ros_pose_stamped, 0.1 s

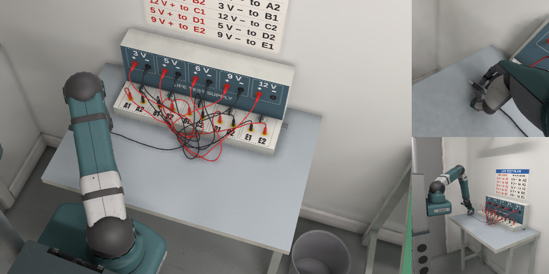R 522 349 3, -7 25 -97, 96 27 0, 10, tips 18 29 106, 18 65 107, 7 43 74. Base. Camera -316 -374 1517, 52 20 -83, 36 -93 0
pose: {position: {x: 0.5224, y: 0.3487, z: 0.0030}, orientation: {x: -0.601, y: -0.789, z: -0.080, w: 0.103}}
gripper: {position: 0.0100}
thumb: {thumb_x: 0.0175, thumb_y: 0.0292, thumb_z: 0.1062}
index: {index_x: 0.0180, index_y: 0.0651, index_z: 0.1074}
middle: {middle_x: 0.0065, middle_y: 0.0432, middle_z: 0.0740}
base: {forward: 0.0000, left: 0.0000, turn_left: 0.000}

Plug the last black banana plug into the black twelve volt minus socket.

pose: {position: {x: 0.5237, y: 0.3490, z: -0.0045}, orientation: {x: -0.599, y: -0.790, z: -0.079, w: 0.103}}
gripper: {position: 0.0032}
thumb: {thumb_x: 0.0175, thumb_y: 0.0342, thumb_z: 0.1063}
index: {index_x: 0.0180, index_y: 0.0601, index_z: 0.1074}
middle: {middle_x: 0.0066, middle_y: 0.0432, middle_z: 0.0742}
